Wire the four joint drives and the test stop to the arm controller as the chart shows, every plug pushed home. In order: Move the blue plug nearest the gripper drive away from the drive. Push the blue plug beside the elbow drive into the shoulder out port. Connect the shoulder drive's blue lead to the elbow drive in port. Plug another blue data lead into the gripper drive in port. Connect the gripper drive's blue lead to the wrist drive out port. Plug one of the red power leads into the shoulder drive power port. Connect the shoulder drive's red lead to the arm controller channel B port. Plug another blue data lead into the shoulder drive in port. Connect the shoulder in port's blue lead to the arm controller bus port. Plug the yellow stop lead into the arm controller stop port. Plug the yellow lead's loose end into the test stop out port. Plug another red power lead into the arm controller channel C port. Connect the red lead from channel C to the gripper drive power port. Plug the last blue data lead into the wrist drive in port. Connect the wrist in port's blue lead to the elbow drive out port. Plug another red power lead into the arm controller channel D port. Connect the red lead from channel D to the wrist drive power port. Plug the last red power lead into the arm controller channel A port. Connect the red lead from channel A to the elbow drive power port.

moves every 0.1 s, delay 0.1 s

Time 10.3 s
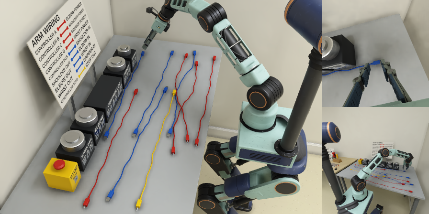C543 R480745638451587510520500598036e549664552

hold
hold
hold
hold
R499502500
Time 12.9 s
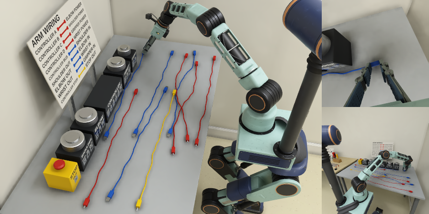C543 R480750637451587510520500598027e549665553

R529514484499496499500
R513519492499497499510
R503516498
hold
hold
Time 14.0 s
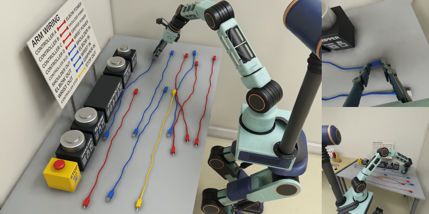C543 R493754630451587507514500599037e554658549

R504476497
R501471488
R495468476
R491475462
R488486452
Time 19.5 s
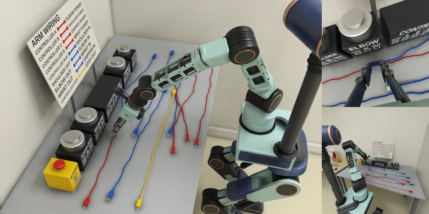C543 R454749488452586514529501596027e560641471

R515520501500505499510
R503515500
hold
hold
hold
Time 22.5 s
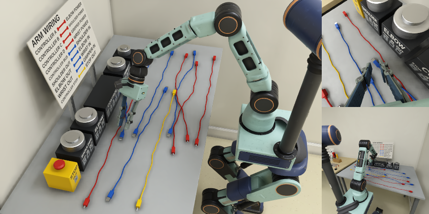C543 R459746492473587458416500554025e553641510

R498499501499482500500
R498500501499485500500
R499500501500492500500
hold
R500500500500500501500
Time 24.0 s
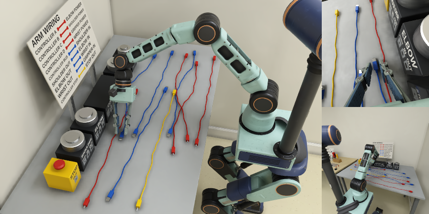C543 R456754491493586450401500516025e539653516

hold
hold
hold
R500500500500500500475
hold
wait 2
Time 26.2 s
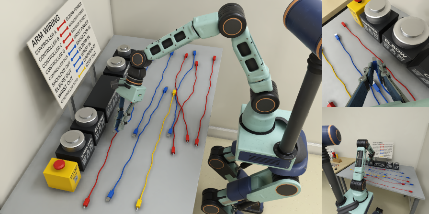C543 R455740484465586464429500571013e557638505

R494495480500519500500
R493497480500519500500
R492500480500519500500
R492502480500519500500
R492503480500519500500
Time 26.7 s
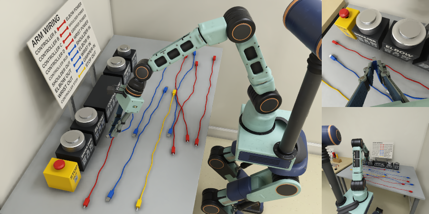C543 R451738473455587479459500591013e561636494

R490505482501519500500
R489508483501520500500
R488511485500520501500
R489512488500519501500
R490513492500519500500
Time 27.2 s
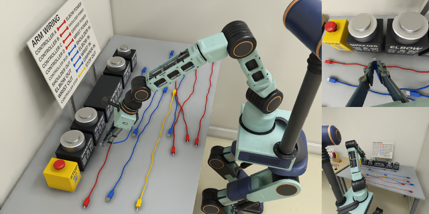C543 R445743464450587497493500600013e558640478

R491513496500519500500
R493510498500517501500e496517467
R495507499500514501500e499515472
R498503499500508500500e499508485
R500501500500503500500
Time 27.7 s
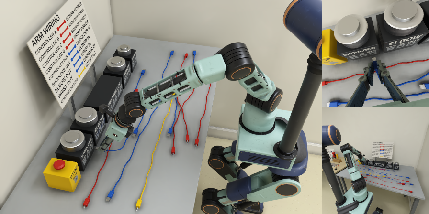C543 R442748462452587512524500597013e555650460

hold
hold
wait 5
R499500500
R495501501
R492501501
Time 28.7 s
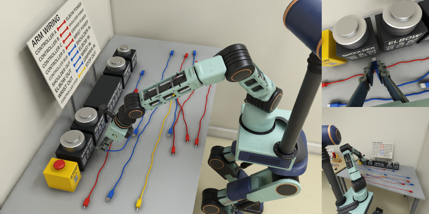C543 R441748462452587512524500597013e554650460

R491501502
R491500502
R490500502
R489500502
R492500502
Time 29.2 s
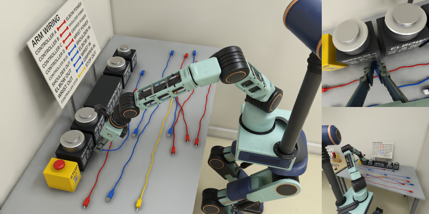C543 R437748463452587512524500597013e550652460

hold
hold
R494501502
R490502502
R488503503
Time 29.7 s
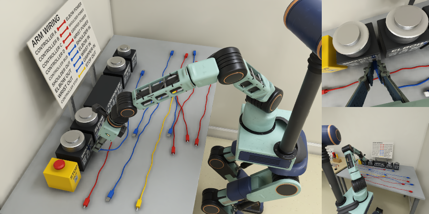C543 R436748464453587512524500597013e550653460

R488503503
hold
hold
R496501501
R500500500
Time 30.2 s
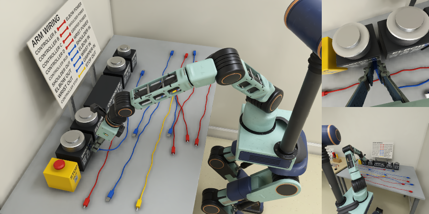C543 R434748464453587512524500597013e548654461

R501500500
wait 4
R501499500
hold
hold
R501499500500500500512
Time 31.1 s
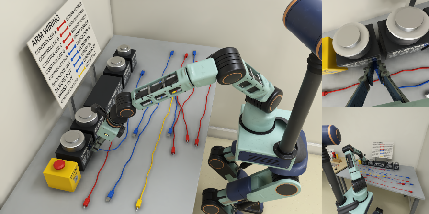C543 R435748464452587512524500597013e549653460

hold
hold
hold
hold
hold
R509492500500506500500
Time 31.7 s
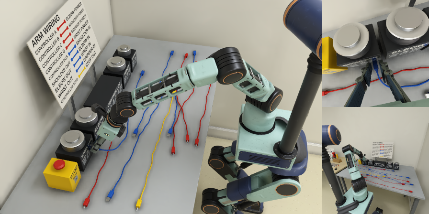C543 R435748464452587512524500597025e550653460

R518483502500511500500
R525477511500513500500
R527479524501515499500
R525484535501516500500
R522490543501516500500
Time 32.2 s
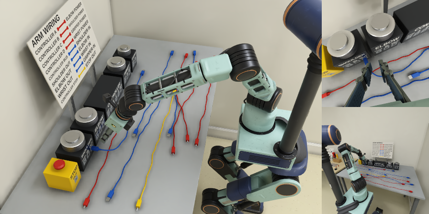C543 R446739470455587522545500589025e559648458

R518496548500515499500
R515499550500515499500
R513501550501516499500
R513501550501516500500
R512501551500516500500
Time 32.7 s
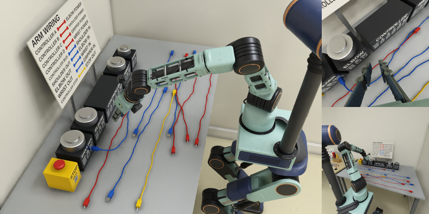C543 R456737497464587534569500573025e562644461

R512501551500516500500
R512502550501515499500
R513502550501515499500
R513501551500515500500
R513501551500516500500
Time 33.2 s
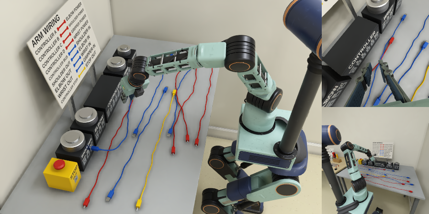C543 R463738524475587543587500550025e558645465

R512501550501516500500e483509506
R512501551501515500500e481510507
R512501550500515500500
R512501551500516500500
R511503551501515500500
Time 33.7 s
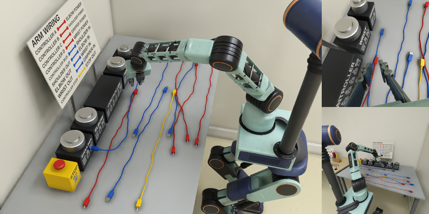C543 R470738552489587548597500523025e549649471

R509503551501515500500
R507505551500515500500
R506508551500515500500
R503510547501515500500
R500512541501515501500
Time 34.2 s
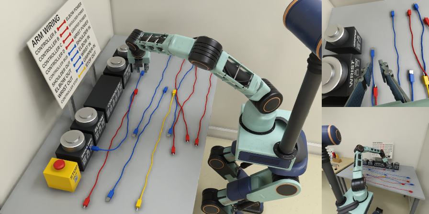C543 R475742582505587549600499491025e531660486

R497511532501513501500
R496508522501511500500
R497504511501506500500
R499502503
R500499500500500501500
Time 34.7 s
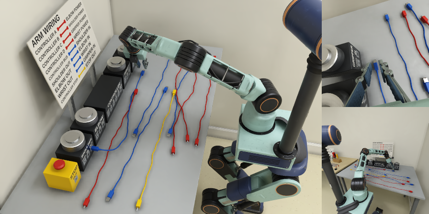C543 R475746592513587548597499475025e524668495

hold
R500500500
R500502499
R499511499
R498520499500501500500
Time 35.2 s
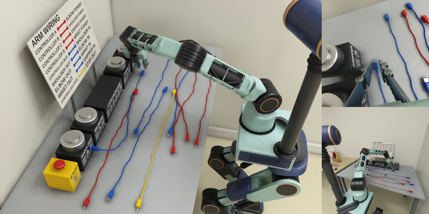C543 R474748592513587548597500475025e524669495

R498521500
R499517500
R500511500
R500506500
hold
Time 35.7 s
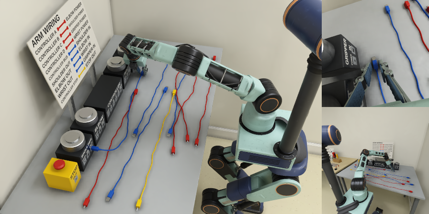C543 R474756592513587548597500474025e521672495

R500501500
R500500500500500500475
hold
hold
R500500500
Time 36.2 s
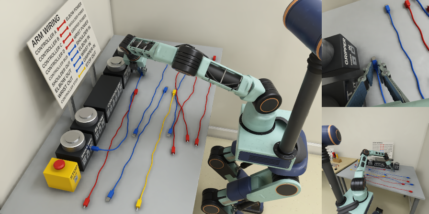C543 R474756592513587548597500474014e521672495

hold
hold
hold
hold
R502490497500494500500
R505480491500487500500
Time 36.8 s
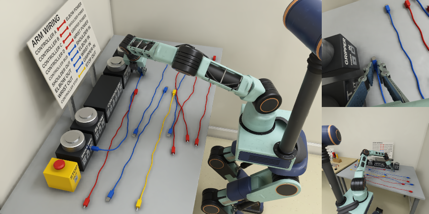C543 R474756592513587548597500474013e521672495

R505471481500484501500
R503469471500483500500
R500472461500482499500e532469474
R497478454500482499500
R492487449500483499500
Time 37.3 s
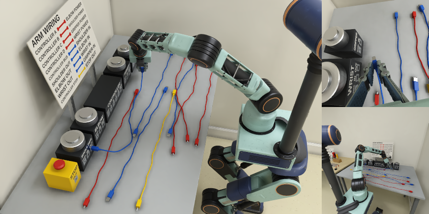C543 R475741577496587550600501507013e539652482

R490493447500483499500
R489498448500482499500
R489500448499482500500
R488501447499482500500
R488501447499482500500
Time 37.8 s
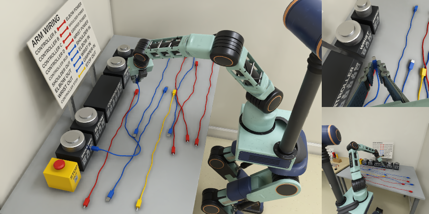C543 R469738549480586546592500540013e554644473

R488500448499483500500
R488500449500482500500
R488501447500482500500
R488500447499482500500
R488501448499482500500
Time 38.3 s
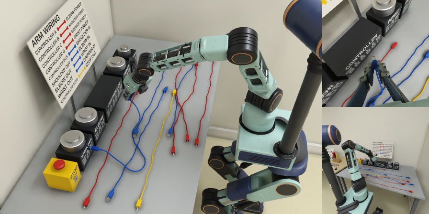C543 R461738520466586537573500568013e562641470

R486502449499482500500
R485506450500482500500
R483510453500481500500
R482514459499481500500
R483517469499482500500
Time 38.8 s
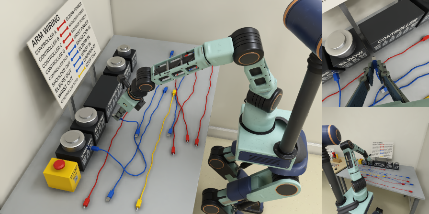C543 R453742493456586524546499589013e561642469

R486517480499484500500
R489513490499487501500
R494507496499492501500
hold
hold
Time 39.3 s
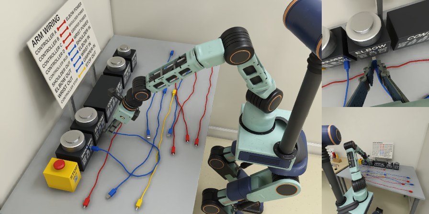C543 R447748485451586512524500597013e556642473

hold
hold
hold
R500501501
hold
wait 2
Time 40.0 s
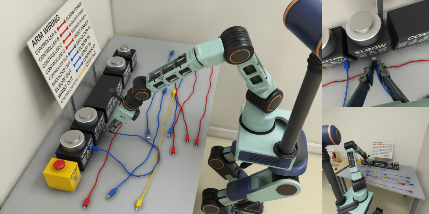C543 R447748485451586512525500597013e556642473

R496500501
R493500502
R493501502
R494500501
R492500501
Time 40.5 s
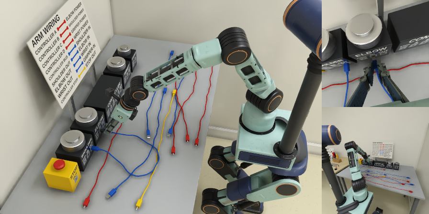C543 R444749486451586512525500597013e554644473

R490500502
R492500502
hold
hold
R493501501
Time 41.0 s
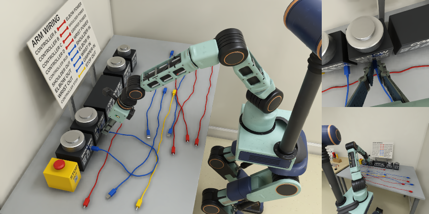C543 R442748487452587512525500597013e552645474

R490502502
R488502502
R489503502
hold
hold
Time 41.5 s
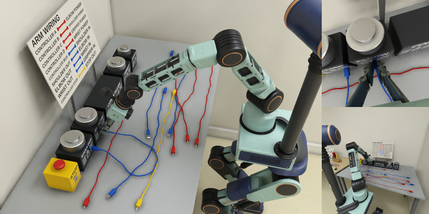C543 R441749487453587512525500597013e551646474

R496501501
R500500500e504499497
R501500499e503499497
Re501500499
hold
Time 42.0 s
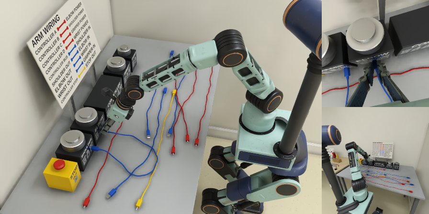C543 R441749487451586513525500597013e552645473

hold
R501500500500499500512
hold
hold
hold
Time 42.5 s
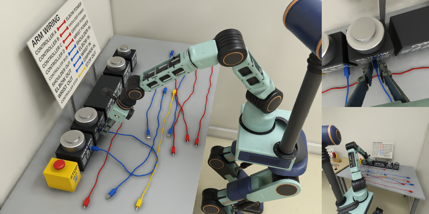C543 R441749487451586512524500597024e552645474

hold
hold
R508490500500505500500
R518481502500510500500
R526476511500512500500
R529478524500513499500
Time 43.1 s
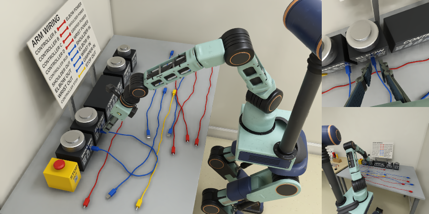C543 R448742489453586517535500594025e559642471

R530483536500514499500
R528490542500514500500
R525496548500514500500e512493505
R522499550500514499500
R520501550501514499500
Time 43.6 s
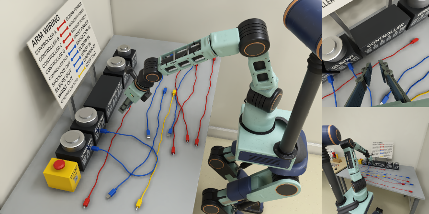C543 R462737509458586527555501583025e568637474

R520501551501514499500
R520501551500514500500
R520501552500514500500
R519501551501514500500
R519502550501514499500
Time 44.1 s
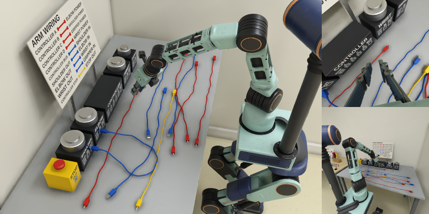C543 R474737539467587538577501564025e567635479

R519501550500513499500
R519501551500513500500
R520501551501514500500
R519501550501514500500
R519501551500514500500
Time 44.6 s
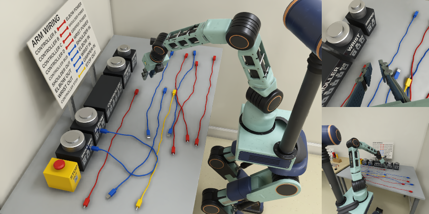C543 R484738564478587544589500545025e563637484

R519501551500513500500
R519501550501513500500
R519500550501514500500
R519501552501514500500
R519502551500513500500
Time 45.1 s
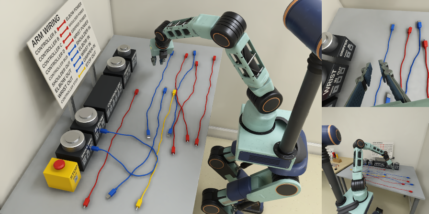C543 R497738594491587549598500518025e550642495

R519502551500513500500
R520502551501514500500e477518524
R519504551501514500500e477521527
R518507550501513500500e479522531
R517510546501513500500
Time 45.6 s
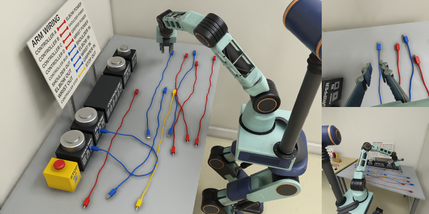C543 R508741622504587549600500492025e539652511

R515511541501513500500
R511511531501512501500
R508510521501510501500
R504506510500506500500
hold
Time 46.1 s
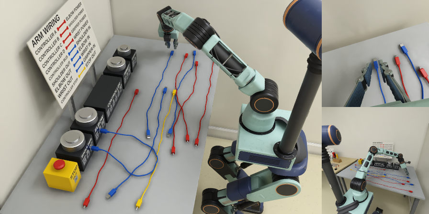C543 R514746637514587547596500472025e532662523

hold
hold
hold
R499499500
hold
R500499500
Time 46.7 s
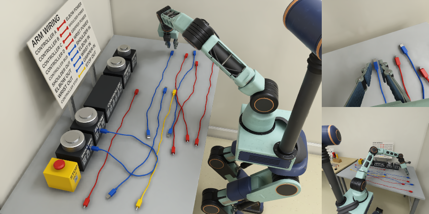C543 R513746637514587548596500472025e532662523

hold
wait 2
R499511501501500500500
R498521501
R498523501
R500517501
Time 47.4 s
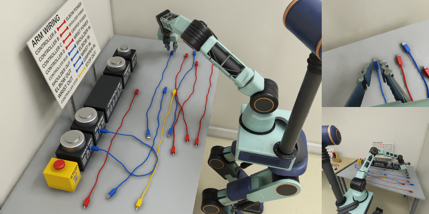C543 R513752637514587548596500472025e530665524

R500511500500501500500
R500506500
R500503500500500500500
R500501500
hold
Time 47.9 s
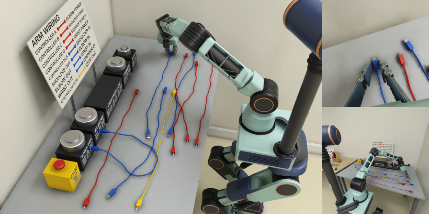C543 R513756637514586548596500472025e529667524

R500499500500500500475
hold
R500500500
hold
hold
hold
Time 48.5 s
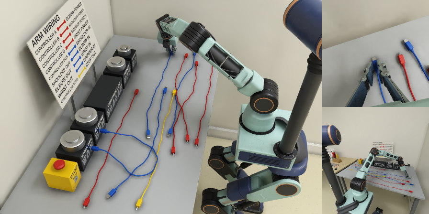C543 R513756637514586548596500472013e529667524

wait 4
R500501500
hold
hold
R500496498500494500500
R499491497500487500500
R498483496500483500500
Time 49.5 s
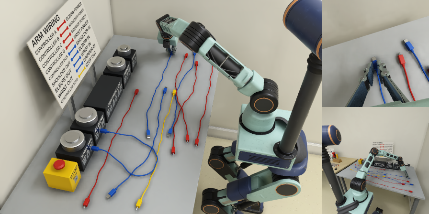C543 R513755637513586549597500475013e530665524

R496480495499483500500
R493478492499482500500
R492479490500482500500
R490481486500481500500
R487483485499481501500
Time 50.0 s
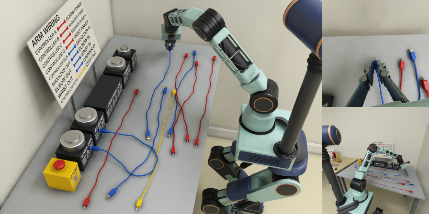C543 R509744633494586550599500512013e546649522

R485488484499482500500
R484492483499482500500
R483495482500482500500
R484497482500482500500
R483499482499482500500
